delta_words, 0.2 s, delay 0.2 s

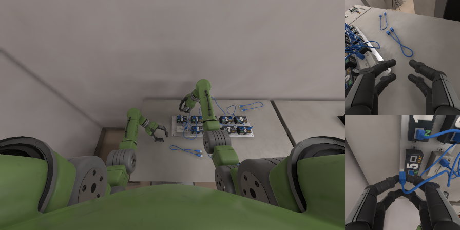R 75 709 452, -39 92 0, 8 3 -100, 6, tips 18 -11 146, 18 11 146, -18 3 145, -18 -6 145. L -60 781 265, 69 63 -34, -65 34 -69, 27, tips 19 21 147, 18 -22 146, -18 -22 146, -18 21 147. Base. Head 0 60. Camera 839, 0 87 49, 100 0 0

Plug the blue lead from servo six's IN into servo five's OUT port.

R right 10 down 27 near 19 tipnear 2 cw 4 close 6t500530482i500459471m500461468r500539470 L right 0 tipaway 0 close 1t500500500i500500500m500501501r500500501 B500500500 E499500
